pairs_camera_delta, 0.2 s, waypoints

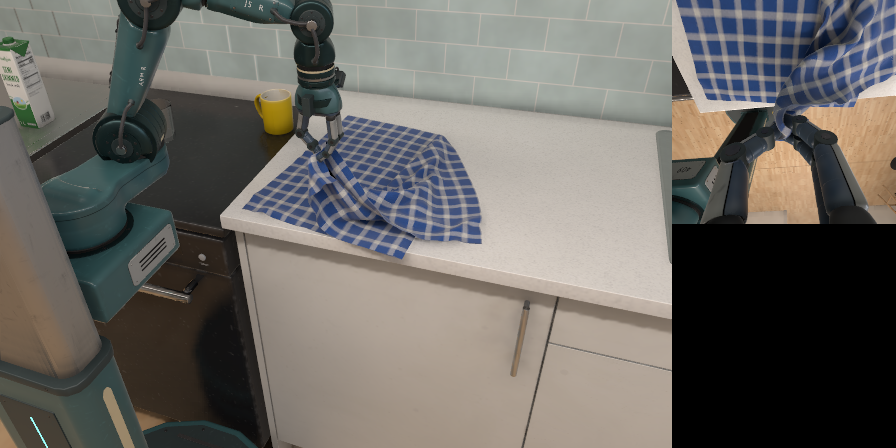R -24 -123 1015, 5 81 58, 92 20 -35, 0, tips 0 -6 120, 10 -1 121, -10 1 123. Camera 699, -4 -81 -58

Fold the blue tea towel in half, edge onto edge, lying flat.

position x=-18 y=+10 z=+19 rotation rx=-0.5 ry=-1.0 rz=-0.5 thumb thumb_x=+0 thumb_y=+24 thumb_z=-16 index index_x=+0 index_y=-18 index_z=-12 middle middle_x=+0 middle_y=-21 middle_z=-13
